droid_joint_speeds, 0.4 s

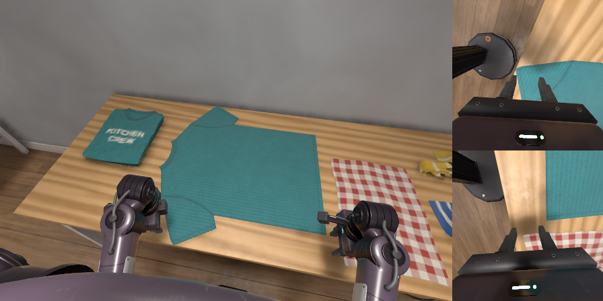R joints -15 -8 15 116 -18 -100 -89, 360 -270 942, 0 0 -100, 100 0 0, 46. L joints -24 -9 14 125 -15 -99 -71, 314 269 952, 0 0 -100, 93 36 0, 46. Torso joints 901. Base. Head 12 52. Camera 128 15 1605, 61 12 -78, 20 -98 0

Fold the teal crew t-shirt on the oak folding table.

[0.11, 0.07, -0.04, -0.19, 0.01, 0.06, 0.05, 0.62, -0.02, 0.04, -0.04, -0.10, -0.05, 0.10, -0.04, 0.62, 0.000, 0.000, 0.000, 0.000, 0.00, 0.00]
